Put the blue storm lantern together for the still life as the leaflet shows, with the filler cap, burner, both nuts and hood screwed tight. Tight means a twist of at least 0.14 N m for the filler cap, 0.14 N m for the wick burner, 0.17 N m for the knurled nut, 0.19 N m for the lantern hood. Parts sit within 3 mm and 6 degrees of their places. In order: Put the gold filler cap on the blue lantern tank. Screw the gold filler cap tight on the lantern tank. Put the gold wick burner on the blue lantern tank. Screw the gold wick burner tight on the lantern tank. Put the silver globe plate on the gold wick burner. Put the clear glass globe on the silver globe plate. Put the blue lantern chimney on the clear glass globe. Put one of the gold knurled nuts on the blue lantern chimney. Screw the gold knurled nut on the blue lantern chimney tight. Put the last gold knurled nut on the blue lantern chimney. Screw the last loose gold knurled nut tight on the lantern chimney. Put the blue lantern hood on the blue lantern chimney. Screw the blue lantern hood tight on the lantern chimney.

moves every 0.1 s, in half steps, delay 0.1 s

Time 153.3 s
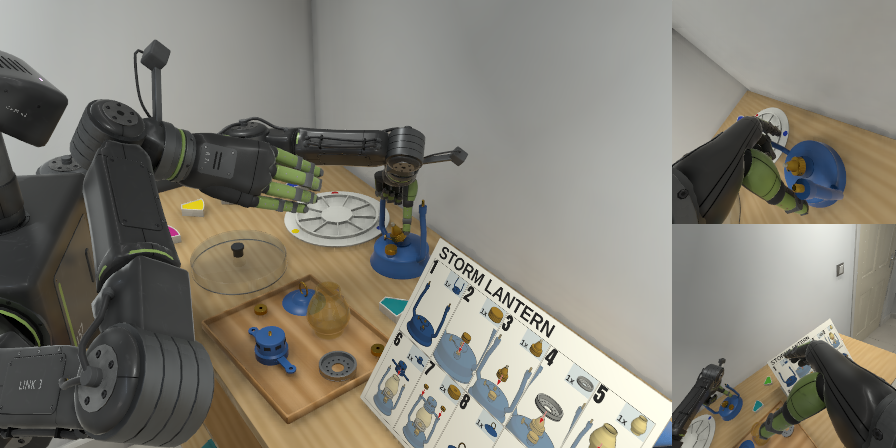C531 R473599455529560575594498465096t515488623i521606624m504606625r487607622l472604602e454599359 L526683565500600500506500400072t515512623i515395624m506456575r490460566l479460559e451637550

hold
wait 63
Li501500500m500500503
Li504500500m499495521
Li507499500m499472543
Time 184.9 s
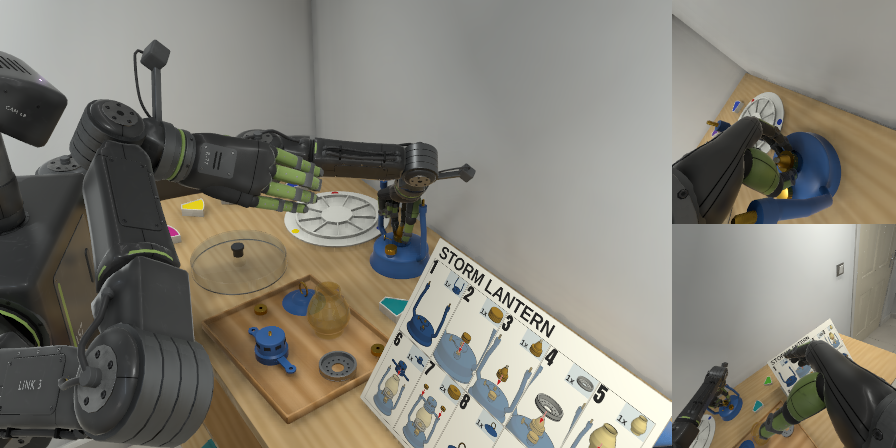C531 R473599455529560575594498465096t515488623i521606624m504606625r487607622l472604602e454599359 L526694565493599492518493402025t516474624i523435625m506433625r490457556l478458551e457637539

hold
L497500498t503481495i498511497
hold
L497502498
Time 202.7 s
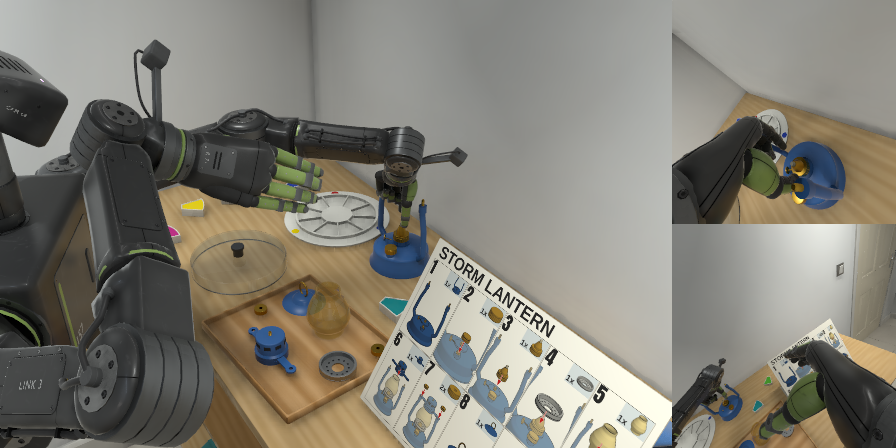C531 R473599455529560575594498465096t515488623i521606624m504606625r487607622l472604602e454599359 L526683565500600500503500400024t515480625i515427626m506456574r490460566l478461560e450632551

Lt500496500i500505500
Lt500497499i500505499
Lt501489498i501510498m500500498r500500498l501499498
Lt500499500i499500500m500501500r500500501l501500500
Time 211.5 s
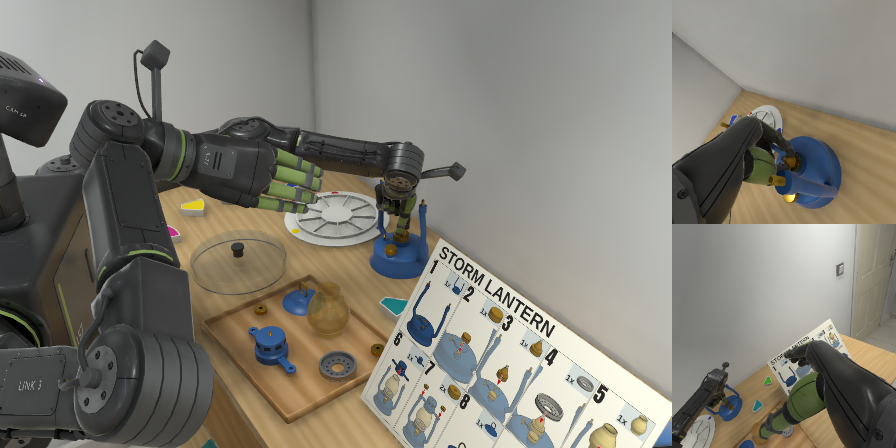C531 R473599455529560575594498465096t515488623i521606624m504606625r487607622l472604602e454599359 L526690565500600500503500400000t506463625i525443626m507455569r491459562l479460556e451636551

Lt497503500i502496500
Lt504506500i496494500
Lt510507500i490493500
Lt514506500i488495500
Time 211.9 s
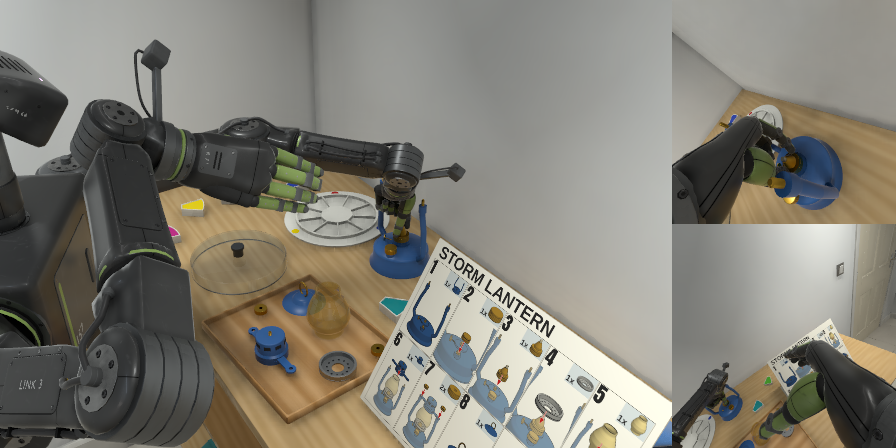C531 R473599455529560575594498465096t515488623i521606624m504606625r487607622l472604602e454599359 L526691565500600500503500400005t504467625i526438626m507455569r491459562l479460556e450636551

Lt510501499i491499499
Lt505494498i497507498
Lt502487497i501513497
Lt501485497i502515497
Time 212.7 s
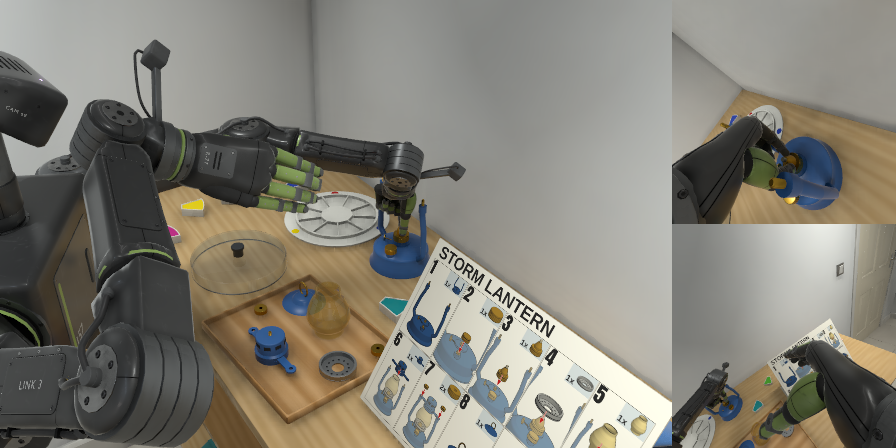C531 R473599455529560575594498465096t515488623i521606624m504606625r487607622l472604602e454599359 L526690565500600500503500400003t515466624i516439626m507455569r491459562l479460556e450636551

Lt497486496i504514495
Lt498485496i504514495
Lt499484497i502515496
hold
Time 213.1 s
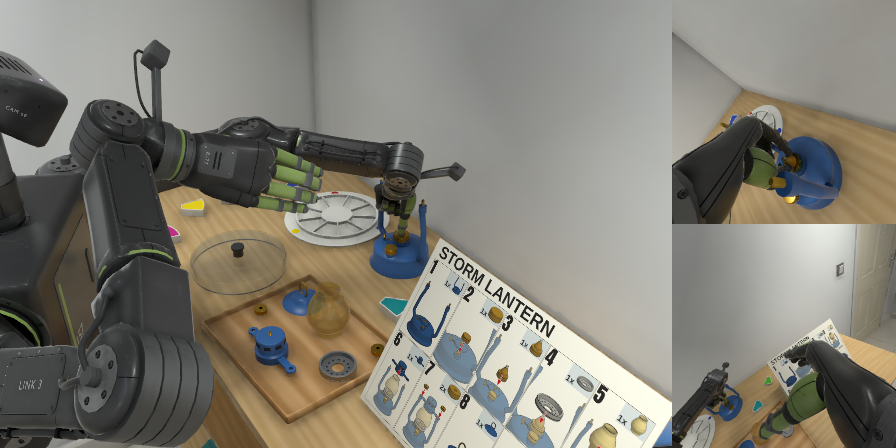C531 R473599455529560575594498465096t515488623i521606624m504606625r487607622l472604602e454599359 L526690565500600500503500400001t510464624i522442625m507455569r491459562l479460556e450636551

Li499514496
Lt495499500i503500500
Lt493502500i505497500
Lt495503500i504495500
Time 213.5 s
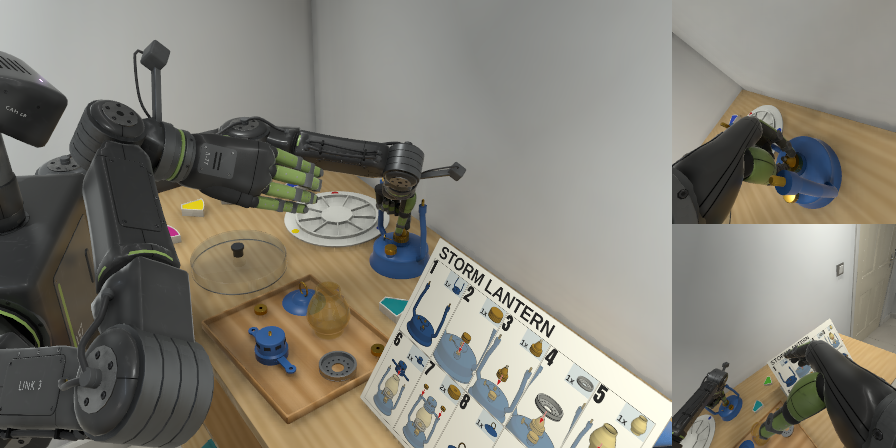C531 R473599455529560575594498465096t515488623i521606624m504606625r487607622l472604602e454599359 L526690565500600500503500400000t505463625i526444626m507455569r491459562l479460556e451636551

Lt501505499i499494500
Lt508507500i492493500
Lt513506500i488494500
Lt512503500i490497500
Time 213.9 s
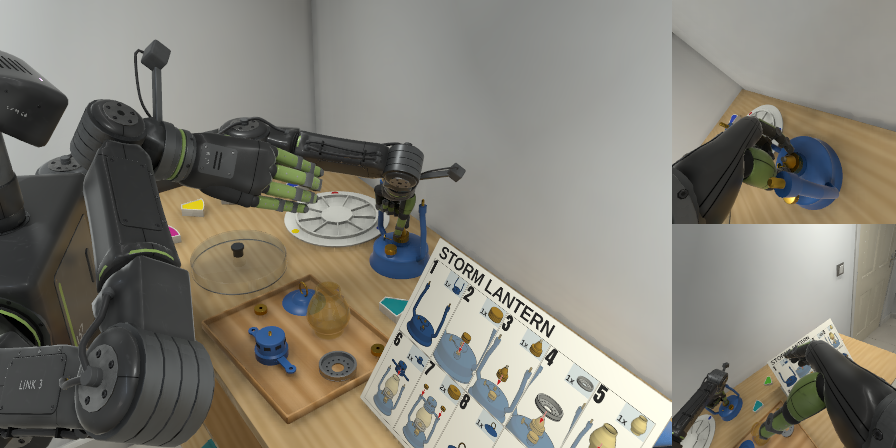C531 R473599455529560575594498465096t515488623i521606624m504606625r487607622l472604602e454599359 L526691565500600500503500400008t507468624i523436626m507455569r491459562l479460556e450636551

Lt507497499i495503499
Lt502490498i499511498
Lt500485497i501515497
Lt497487497i502514497
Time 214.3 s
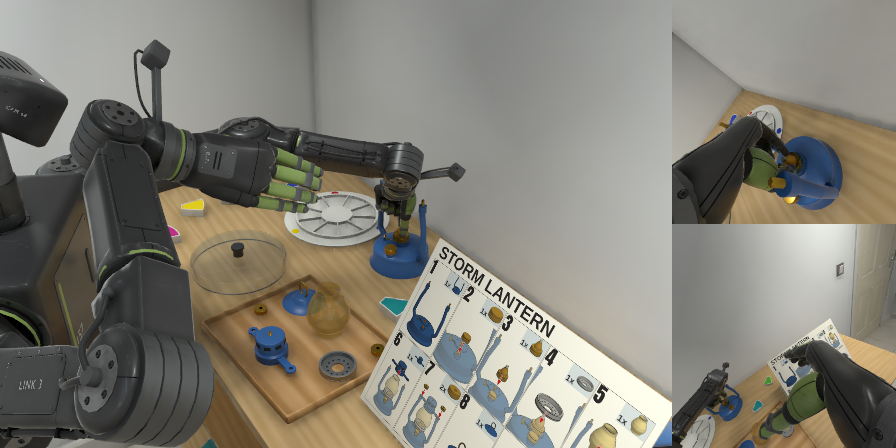C531 R473599455529560575594498465096t515488623i521606624m504606625r487607622l472604602e454599359 L526691565500600500503500400005t516466624i516438625m507455569r491459562l479460556e450636551

Li502514496
Lt498488496i503514496
Lt497487496i503514495
Lt497486496i504514495
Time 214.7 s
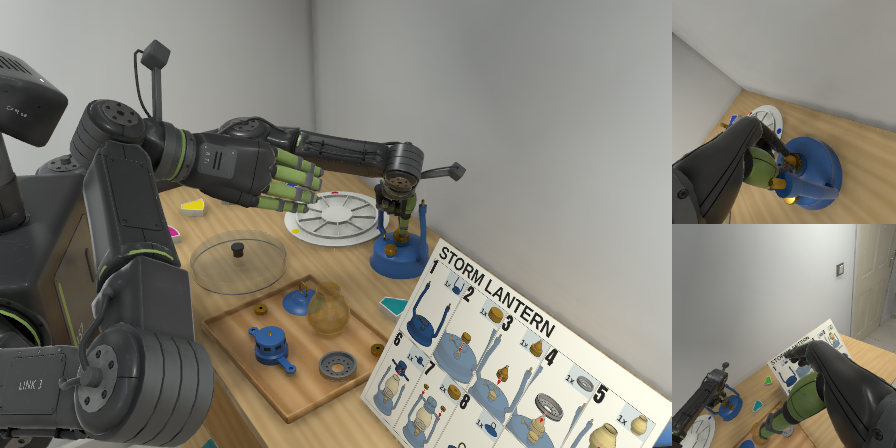C531 R473599455529560575594498465096t515488623i521606624m504606625r487607622l472604602e454599359 L526690565500600500503500400003t515466624i516439626m507455569r491459562l479460556e450636551

Lt497485496i504514495
Lt498484496i503514495
Li501515496
Lt501485497i500514496
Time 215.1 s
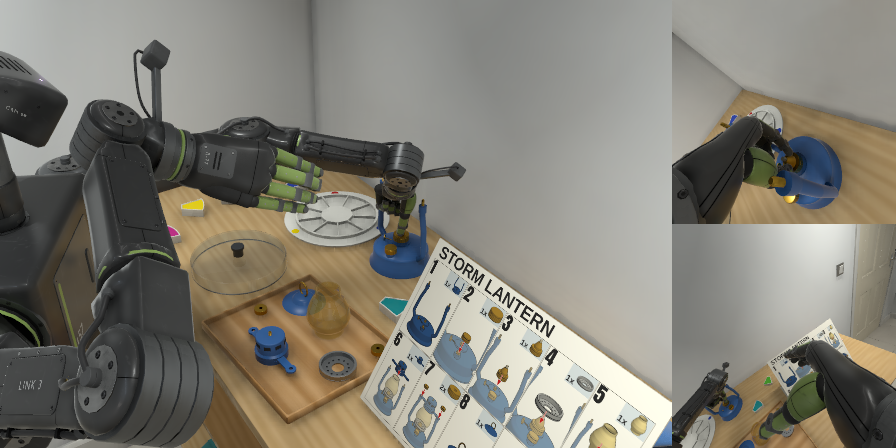C531 R473599455529560575594498465096t515488623i521606624m504606625r487607622l472604602e454599359 L526690565500600500503500400000t510464624i522442626m507455569r491459562l479460556e450636551

Lt495498500i503502500
Lt493501500i504498500
Lt493502499i504497500
Lt498504500i501495500
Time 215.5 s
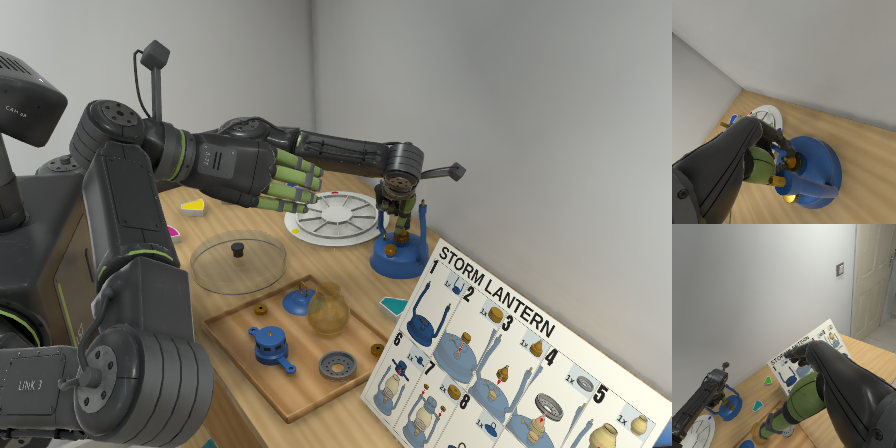C531 R473599455529560575594498465096t515488623i521606624m504606625r487607622l472604602e454599359 L526691565500600500503500400000t502464624i528442626m507455569r491459562l479460556e450636551

L498498499t505506500i495494500
Lt512507500i490493500
Lt513505500i488495500
Lt509500499i492500499
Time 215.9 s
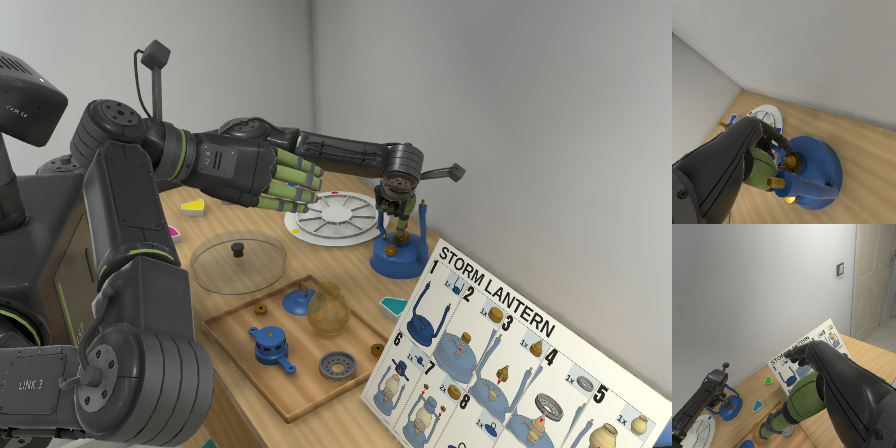C531 R473599455529560575594498465096t515488623i521606624m504606625r487607622l472604602e454599359 L526691565500600500503500400009t510470625i520435626m507455569r491459562l479460556e450636551

Lt505492498i498508498
Lt502486497i502515497
Lt501486497i502515497
Lt497488497
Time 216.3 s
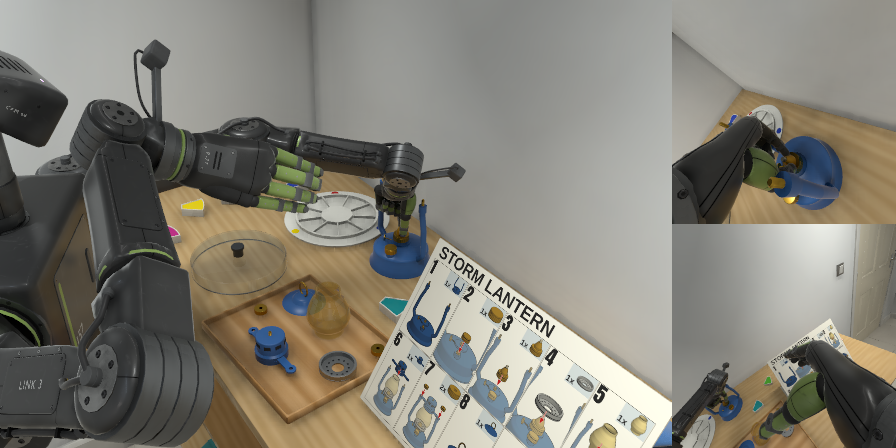C531 R473599455529560575594498465096t515488623i521606624m504606625r487607622l472604602e454599359 L526691565500600500503500400004t516466624i516439626m507455569r491459562l479460556e450636551

Li502514496
Lt497487496i504514495
Lt497486496
Lt497485496i504514495
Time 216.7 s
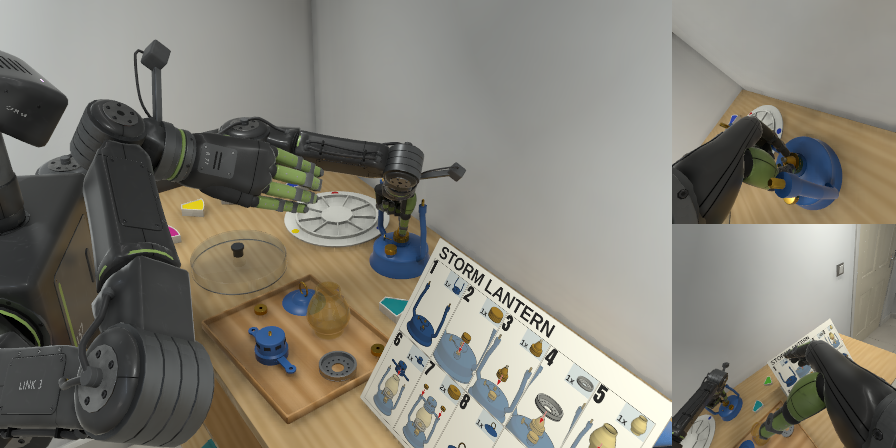C531 R473599455529560575594498465096t515488623i521606624m504606625r487607622l472604602e454599359 L526691565500600500503500400003t513465624i518440626m507455569r491459562l479460556e450636551

Li502514496
Lt499484497i502515496
hold
hold
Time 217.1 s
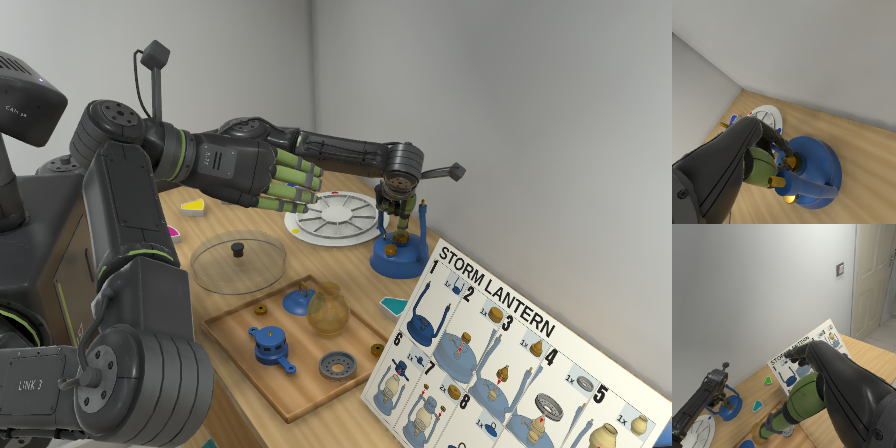C531 R473599455529560575594498465096t515488623i521606624m504606625r487607622l472604602e454599359 L526690565500600500503500400000t509463625i523442626m507455569r491459562l479460556e451636551

Lt495500500i504500500
Lt494503500i505497500
Lt496504500i504496500
Lt502506500i498493500
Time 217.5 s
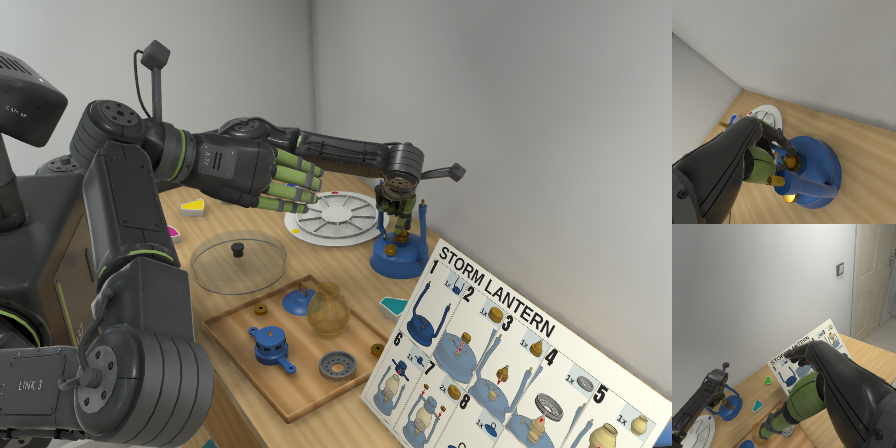C531 R473599455529560575594498465096t515488623i521606624m504606625r487607622l472604602e454599359 L526691565500600500503500400000t503464625i528443626m507455569r491459562l479460556e451636551

Lt509507500i491493500
Lt513506500i487494500
Lt511502499i491498500
Lt506495498i496505499
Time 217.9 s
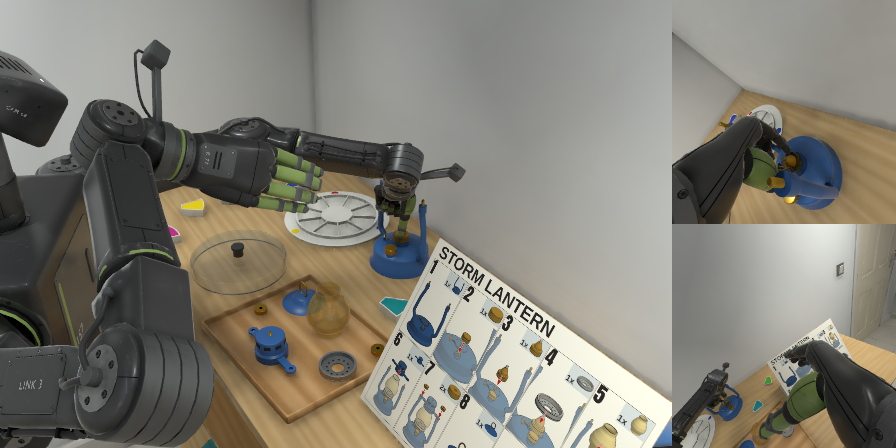C531 R473599455529560575594498465096t515488623i521606624m504606625r487607622l472604602e454599359 L526691565500600500503500400011t513471625i518435626m507455569r491459562l479460556e450636551

Lt502488497i500512497
Lt501485497i502516497
Lt497488497i502514496
Lt497488497i502514496
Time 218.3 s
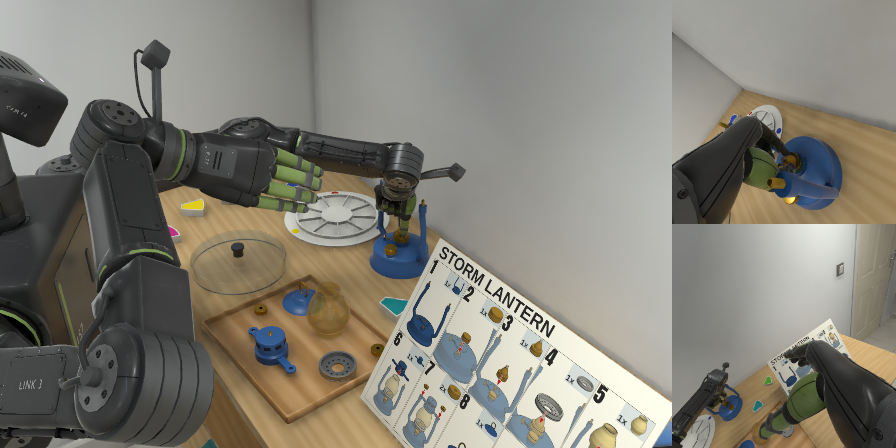C531 R473599455529560575594498465096t515488623i521606624m504606625r487607622l472604602e454599359 L526691565500600500503500400003t516465624i516439626m507455569r491459562l479460556e450636551

Li503514495
Lt497487496
Lt497486496i504514495
Lt497485496i503514495
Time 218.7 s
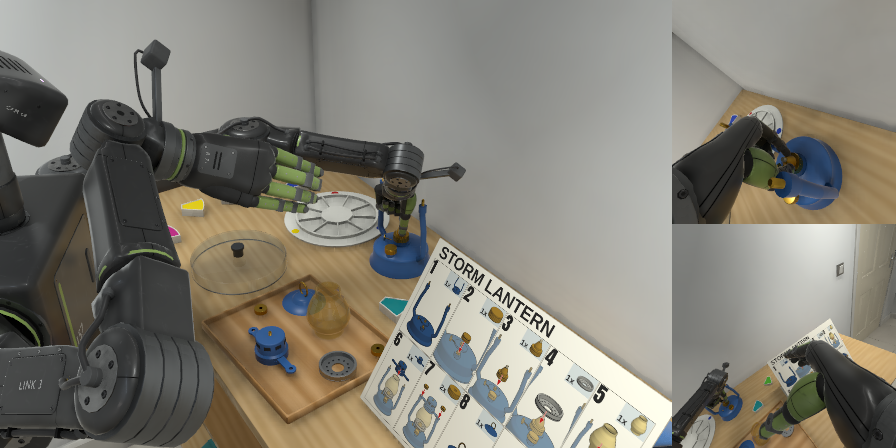C531 R473599455529560575594498465096t515488623i521606624m504606625r487607622l472604602e454599359 L526691565500600500503500400003t513465624i519440626m507455569r491459562l479460556e450636551

Lt498485497i502515496
Lt500485497i501515496
Lt501485497
Lt495499500i503501500
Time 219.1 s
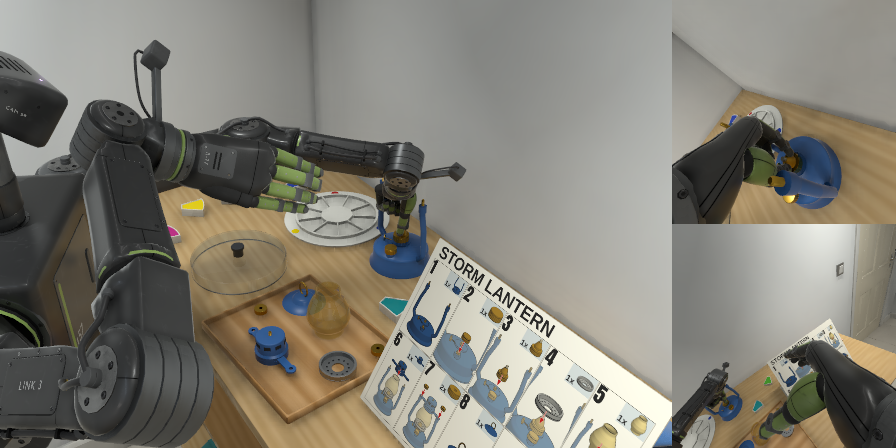C531 R473599455529560575594498465096t515488623i521606624m504606625r487607622l472604602e454599359 L526690565500600500503500400000t508463625i524444626m507455569r491459562l479460556e451636551

Lt494501500i505497500
Lt494503500
Lt499504500i500494500
Lt506507500i493493500
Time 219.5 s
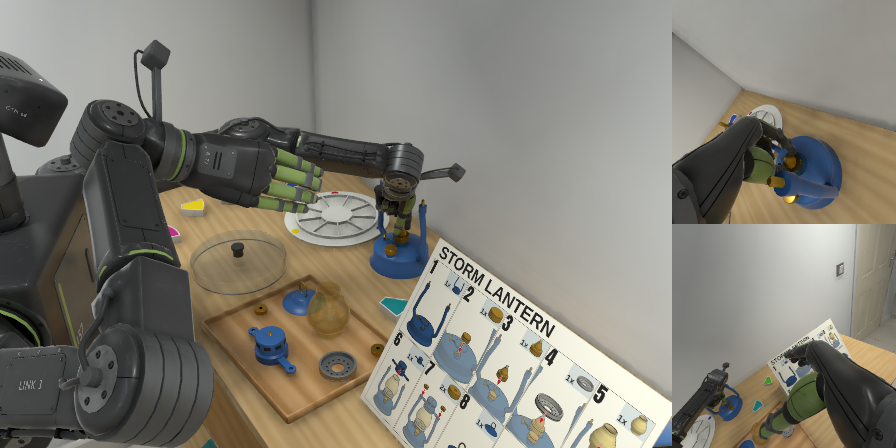C531 R473599455529560575594498465096t515488623i521606624m504606625r487607622l472604602e454599359 L526691565500600500503500400002t502465625i528441626m507455569r491459562l479460556e450636551

Lt512507500i488493500
Lt513505499i489496500
Lt508499499i494502500
Lt504491498i499510498
